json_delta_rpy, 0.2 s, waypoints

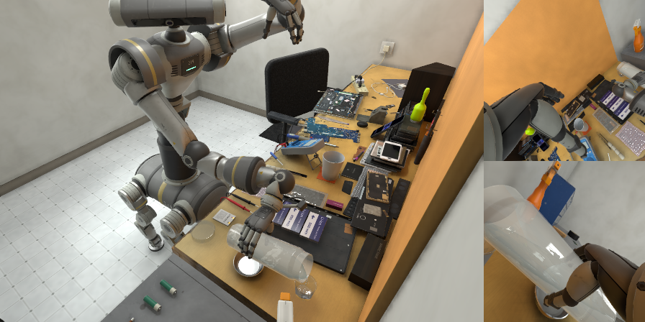R 703 -301 78, 12 -42 -90, -7 -91 42, 65, tips 16 1 104, 16 81 105, 3 77 106, -11 78 102, -24 80 90. L 538 40 536, 0 0 -100, -100 0 0, 81, tips 13 10 103, 18 -89 104, 3 -89 105, -11 -90 102, -24 -88 86. Camera 957 -699 744, -48 63 -61, 80 60 -2

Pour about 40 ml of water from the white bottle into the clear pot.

{"right": {"position": {"x": -0.8, "y": 0.6, "z": 3.5}, "rotation": {"roll": 0.0, "pitch": 0.3, "yaw": 0.0}, "grip": 0.63, "thumb": {"thumb_x": 0.4, "thumb_y": 49.4, "thumb_z": -12.5}, "index": {"index_x": 0.7, "index_y": -24.0, "index_z": 1.1}, "middle": {"middle_x": 0.9, "middle_y": -18.0, "middle_z": -3.1}, "ring": {"ring_x": 0.4, "ring_y": -4.8, "ring_z": 0.1}, "little": {"little_x": 0.9, "little_y": -2.4, "little_z": 1.2}}, "left": {"position": {"x": -0.5, "y": -0.3, "z": 0.2}, "rotation": {"roll": 0.0, "pitch": -0.1, "yaw": 0.1}}}
